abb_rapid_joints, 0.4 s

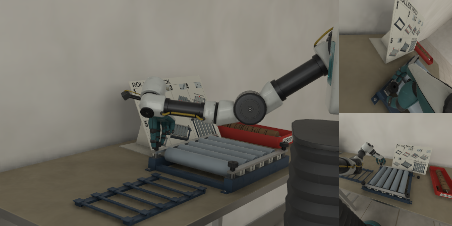R joints 47 -4 46 -40 -97 95, 584 -299 92, 0 0 -100, -9 -100 0, 47, tips 15 15 124, 24 78 125, 6 78 125, -10 41 65, -22 39 59. Torso joints 428. Base. Camera 219 1361 532, 19 -96 -19, -98 -20 5
MoveAbsJ [47.0,-3.9,46.2,-39.6,-97.2,94.8], vmax, fine, tool0;
g_MoveTo 47.2;
Set_thumb [15.2,15.4,124.0];
Set_index [24.1,77.7,125.1];
Set_middle [6.3,77.5,125.2];
Set_ring [-10.4,41.3,64.8];
Set_little [-21.5,39.3,58.8];
Set_torso [428.0];
Set_base [0.0,0.0,0.0];

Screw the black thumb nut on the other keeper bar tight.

MoveAbsJ [34.1,-2.1,70.4,-32.6,-84.0,56.0], vmax, fine, tool0;
g_MoveTo 47.6;
Set_thumb [15.4,15.1,123.9];
Set_index [24.0,78.0,125.0];
Set_middle [6.3,77.6,125.1];
Set_ring [-10.4,40.3,65.5];
Set_little [-21.5,39.3,58.7];
Set_base [0.1,0.0,0.0];
